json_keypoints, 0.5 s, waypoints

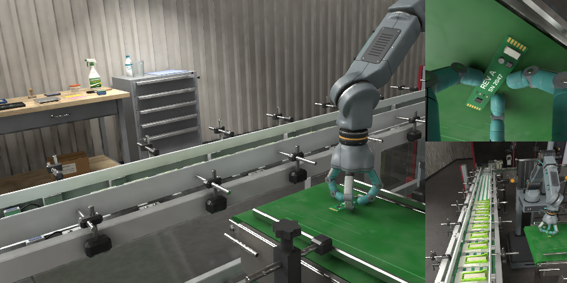R 590 -29 0, 0 0 -100, 0 100 0, 29, tips 0 -25 133, 17 12 132, -17 13 132. Camera 1296 511 409, -52 -81 -27, -83 55 -7
{"arm": {"points": [589.6, -28.9, 119.5, 590.0, -53.6, -0.5, 590.0, -4.6, -0.5], "thumb": [0.0, -24.7, 132.8], "index": [17.4, 12.4, 131.9], "middle": [-17.3, 12.5, 131.9]}}

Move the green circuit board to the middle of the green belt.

{"arm": {"points": [589.3, -29.8, 134.2, 589.5, -46.9, 14.2, 589.6, -12.7, 14.3], "thumb": [0.0, -21.4, 131.7], "index": [16.3, 9.2, 130.7], "middle": [-15.4, 9.1, 130.9]}}
